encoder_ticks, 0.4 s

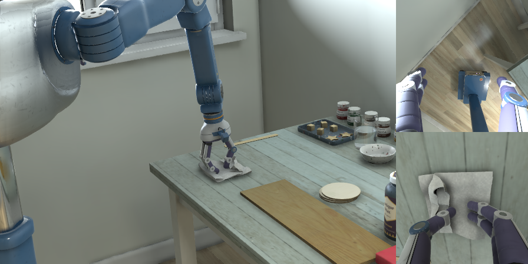R joints 105 16 88 -26 -13 -124, 527 -339 20, 5 -5 -100, -68 73 -7, 20, tips 0 -20 145, 12 18 146, -12 18 146. L joints 128 0 67 0 -60 90, 658 226 307, 0 0 -100, 0 -100 0, 126, tips 0 75 145, 12 -74 147, -12 -74 147. Torso joints 808. Camera -1117 -874 759, 88 32 -34, 31 -95 -8
3238,2234,3047,1748,1900,640,20,0,-20,145,12,18,146,-12,18,146,3502,2048,2814,2047,1370,3073,126,0,75,145,12,-74,147,-12,-74,147,808

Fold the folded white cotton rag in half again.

3229,2240,3021,1822,1879,560,39,0,-25,145,12,32,146,-12,32,146,3501,2048,2811,2047,1369,3073,126,0,75,145,12,-74,147,-12,-74,147,807
